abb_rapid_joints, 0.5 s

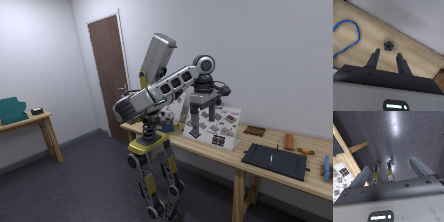R joints 111 31 -80 70 -79 115 -137, 499 -199 437, 0 0 -100, 0 -100 0, 110. L joints 44 103 -95 63 -67 44 -120, 133 762 82, -6 23 -97, 97 23 0, 46. Torso joints 468. Base. Camera 776 -720 699, -62 71 -33, 77 63 -9
T_ROB_R: MoveAbsJ [110.9,31.4,-80.0,70.1,-79.2,115.3,-137.3], vmax, fine, tool0;
T_ROB_R: g_MoveTo 110.0;
T_ROB_L: MoveAbsJ [43.6,102.6,-95.4,63.5,-67.3,44.1,-119.7], vmax, fine, tool0;
T_ROB_L: g_MoveTo 46.4;
Set_torso [467.6];
Set_base [0.0,0.0,0.0];

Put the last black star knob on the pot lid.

T_ROB_L: MoveAbsJ [42.6,94.1,-103.8,53.4,-55.7,38.5,-127.0], vmax, fine, tool0;
Set_base [-0.1,0.0,0.0];
